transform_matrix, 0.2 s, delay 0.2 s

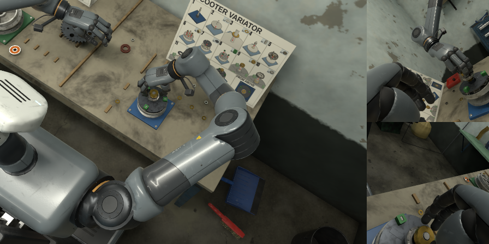R 495 -58 130, 0 -1 -100, -51 86 -1, 38, tips 17 19 123, 26 73 125, 6 74 124, -13 40 67. L 519 190 186, 16 -51 -84, -25 81 -54, 31, tips 17 -23 123, 26 -70 124, 6 -71 125, -15 -71 121. Base. Camera 23 -277 1106, 41 7 -91, 52 -84 17
right matrix: -0.863 -0.505 0.001 0.495 -0.505 0.863 -0.007 -0.058 0.003 -0.007 -1.000 0.130; gripper: 0.038; thumb: 0.017 0.019 0.123; index: 0.026 0.073 0.125; middle: 0.006 0.074 0.124; ring: -0.013 0.040 0.067
left matrix: -0.955 -0.248 0.161 0.519 -0.296 0.806 -0.513 0.190 -0.002 -0.538 -0.843 0.186; gripper: 0.031; thumb: 0.017 -0.023 0.123; index: 0.026 -0.070 0.124; middle: 0.006 -0.071 0.125; ring: -0.015 -0.071 0.121
base: 0.000 0.000 0.000

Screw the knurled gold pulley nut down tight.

right matrix: -0.864 -0.504 0.001 0.495 -0.504 0.864 -0.007 -0.058 0.002 -0.007 -1.000 0.130; gripper: 0.025; thumb: 0.017 0.025 0.123; index: 0.026 0.066 0.125; middle: 0.006 0.067 0.124
left matrix: -0.955 -0.248 0.161 0.519 -0.296 0.805 -0.513 0.190 -0.002 -0.538 -0.843 0.186; thumb: 0.017 -0.023 0.124; middle: 0.006 -0.070 0.125
